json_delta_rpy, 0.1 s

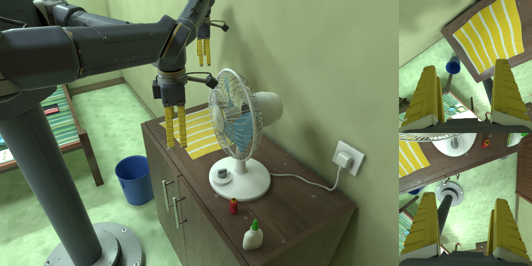R 600 0 1070, 0 0 -100, 41 -91 0, 110. L 483 533 1055, 2 -2 -100, 42 -91 2, 110. Camera 868 -526 1485, -30 76 -58, 94 34 -3

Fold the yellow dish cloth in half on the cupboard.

{"left": {"position": {"x": 10.3, "y": -2.3, "z": -15.9}, "rotation": {"roll": -1.8, "pitch": -2.1, "yaw": 1.3}, "grip": 0.64}}
